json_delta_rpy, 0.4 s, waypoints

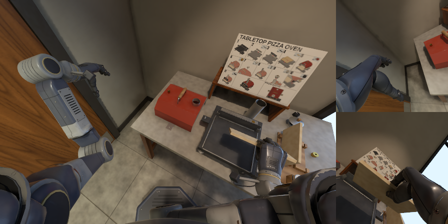R 319 -384 254, 69 -39 -61, 59 -19 78, 6, tips 15 30 125, 21 52 126, 5 51 125, -12 49 122, -28 49 110. L 549 296 376, 20 -4 -98, -96 17 -21, 96, tips 15 12 123, 21 -106 124, 4 -106 125, -13 -107 122, -28 -104 102. Base. Head 0 53. Camera 107 1 762, 59 0 -80, 0 -100 0

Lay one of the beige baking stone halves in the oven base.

{"right": {"position": {"x": -4.3, "y": 73.3, "z": -52.1}, "rotation": {"roll": 0.2, "pitch": -0.4, "yaw": 0.7}, "grip": 0.00, "thumb": {"thumb_x": -0.6, "thumb_y": 31.6, "thumb_z": -13.2}, "index": {"index_x": -2.3, "index_y": -19.2, "index_z": -8.8}, "middle": {"middle_x": 0.1, "middle_y": -3.7, "middle_z": -1.9}, "ring": {"ring_x": 0.8, "ring_y": -5.5, "ring_z": -2.9}, "little": {"little_x": 0.3, "little_y": -0.4, "little_z": -0.2}}, "left": {"position": {"x": -0.1, "y": 0.2, "z": -0.1}}, "head": {"pan": 0.1, "tilt": 0.0}}
